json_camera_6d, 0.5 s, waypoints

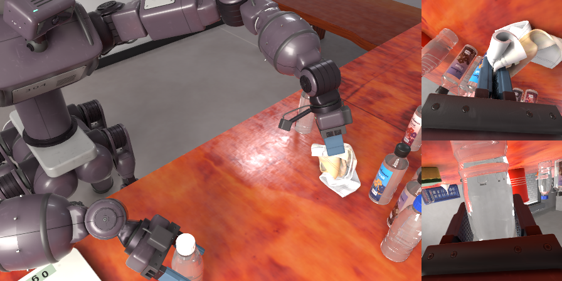R -40 233 649, 84 54 6, 34 -62 71, 55. L 293 18 834, 30 90 32, 14 -37 92, 5. Camera 697, 0 -75 -66
{"right": {"position": [-0.040, 0.233, 0.649], "rotation": [-0.417, 0.575, 0.704, 0.342, -0.619, 0.707], "gripper": 0.055}, "left": {"position": [0.293, 0.018, 0.834], "rotation": [-0.944, 0.233, 0.235, 0.136, -0.373, 0.918], "gripper": 0.005}}

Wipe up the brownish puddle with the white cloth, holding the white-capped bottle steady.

{"right": {"position": [-0.040, 0.233, 0.649], "rotation": [-0.409, 0.571, 0.712, 0.342, -0.627, 0.700], "gripper": 0.094}, "left": {"position": [0.288, 0.085, 0.895], "rotation": [-0.943, 0.233, 0.237, 0.139, -0.372, 0.918], "gripper": 0.045}}
